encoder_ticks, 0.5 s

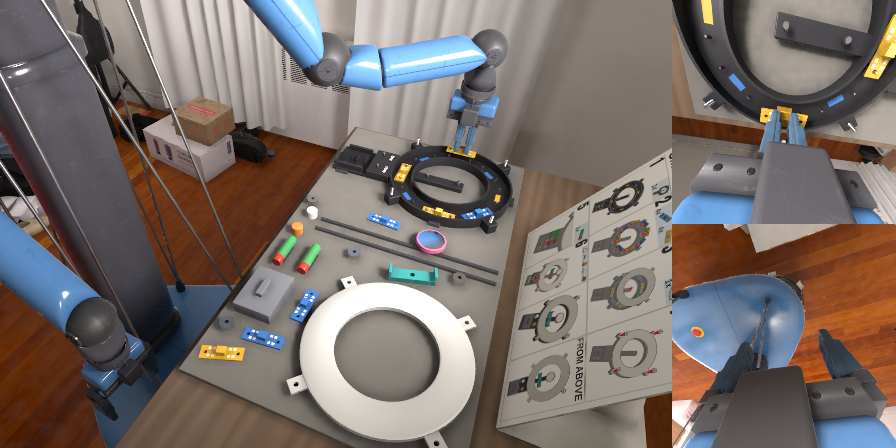R joints -2 -34 86 0 -52 2, 136 -214 554, 0 0 -100, 0 -100 0, 94. L joints 34 29 70 0 -99 -119, 515 515 814, 0 0 -100, -100 -9 0, 13. Torso joints 659. Base. Camera 658 -408 1393, -32 65 -69, 88 47 3
2026,1662,3026,2048,1456,2070,94,2440,2380,2842,2046,921,691,13,659,0,0,2048

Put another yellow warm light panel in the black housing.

2027,1662,3026,2048,1456,2069,94,2437,2376,2827,2046,941,694,0,659,0,0,2048
